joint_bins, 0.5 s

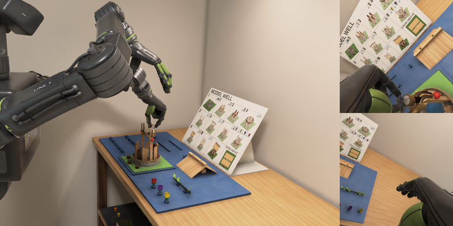R joints 118 15 -73 98 -97 106 -100, 427 8 393, 0 0 -100, 100 0 0, 96, tips 15 -12 123, 21 106 124, 4 106 125, -13 107 122, -28 104 102. L joints 81 63 -71 111 56 -93 53, 491 350 173, -13 19 -97, -96 -26 7, 3, tips 15 -34 124, 16 -59 126, 7 -44 70, -9 -41 62, -22 -40 56. Torso joints 398. Base. Camera 329 -1023 601, 16 95 -26, 99 -15 4

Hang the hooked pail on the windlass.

128 128 128 128 128 128 128 255 128 128 128 128 128 128 128 128 128 128 128 128 128 128 128 119 128 125 129 121 135 133 1 128 128 128 128 128 128 128 128 128 128 128 128 128 128 128 128 128 128 128
